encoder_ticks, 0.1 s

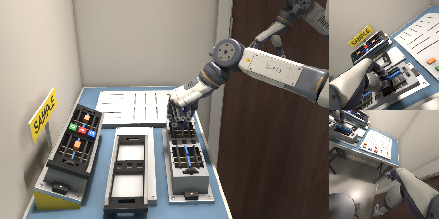R joints 15 12 -49 126 22 -94 21, 332 44 138, -20 2 -98, 71 69 -13, 96, tips 15 -12 123, 21 106 124, 4 106 125, -13 107 122, -28 104 102. L joints -44 13 33 132 4 -68 50, 239 481 68, 5 0 -100, -51 -86 -3, 0, tips 15 -40 125, 24 -54 126, 7 -54 125, -10 -43 56, -22 -42 51. Torso joints 830. Base. Camera -352 943 470, 74 -51 -44, -56 -83 1
2222,2184,1486,3482,2300,976,2283,96,15,-12,123,21,106,124,4,106,125,-13,107,122,-28,104,102,1552,2194,2419,3550,2091,1275,2621,0,15,-40,125,24,-54,126,7,-54,125,-10,-43,56,-22,-42,51,830,0,0,2048

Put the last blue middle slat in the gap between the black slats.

2222,2183,1486,3481,2300,976,2283,96,15,-12,123,21,106,124,4,106,125,-13,107,122,-28,104,102,1549,2189,2421,3545,2095,1293,2622,0,17,-54,120,22,-47,123,6,-48,122,-10,-43,56,-22,-42,51,830,0,0,2048
